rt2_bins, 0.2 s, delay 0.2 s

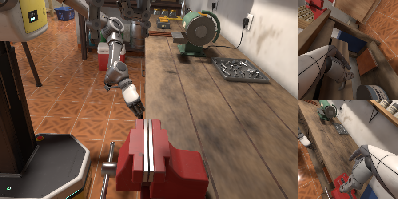R 518 -553 513, 0 0 -100, 85 53 0, 57, tips 10 1 134, 16 101 135, 7 47 80, -11 43 71. L 568 -115 30, 50 0 -87, -22 97 -12, 2, tips 16 -37 135, 17 -63 135, 7 -47 80, -11 -43 72. Camera 555 -962 613, 5 86 -50, 100 -2 7

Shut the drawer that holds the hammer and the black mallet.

0 129 128 128 128 128 128 114 128 128 128 128 128 128 128 128 128 128 128 128 113 128 129 128 128 128 227 127 132 128 127 123 128 128 128 128 128 128 128
